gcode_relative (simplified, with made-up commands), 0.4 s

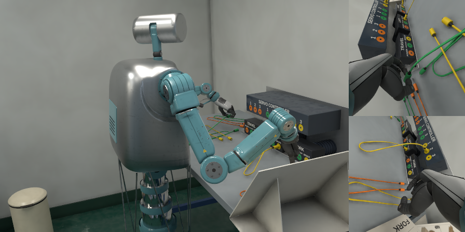R 448 -378 110, 19 -18 -97, 68 73 0, 12, tips 18 28 107, 17 66 107, 6 43 74. L 582 376 84, 45 22 -87, -47 88 -2, 3, tips 18 -33 106, 20 -58 108, 7 -45 64. Base. Camera -340 -1380 653, 30 92 -26, 94 -33 -7

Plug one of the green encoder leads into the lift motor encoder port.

T1 G91 G1 X0.0 Y0.0 Z0.0 A0.0 B0.0 C0.0 S12.4
T2 G91 G1 X-10.3 Y-57.4 Z74.2 A-1.3 B-0.5 C-3.3 S0.1
T2 M100 (middle) 0.0 -1.0 -0.7
